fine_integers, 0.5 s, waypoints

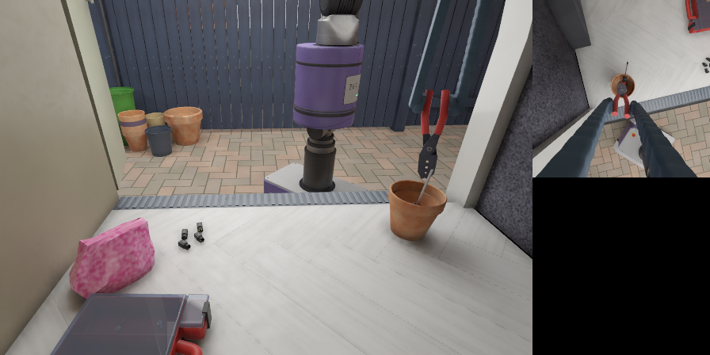R 566 -388 854, 0 0 -100, -91 -42 0, 57. Camera 758 -1225 1043, -60 64 -47, 73 68 0
56603,-38772,85450,26491,-16888,6,5689

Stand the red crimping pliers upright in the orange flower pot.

56308,-37870,74707,26812,-17081,-1053,5172
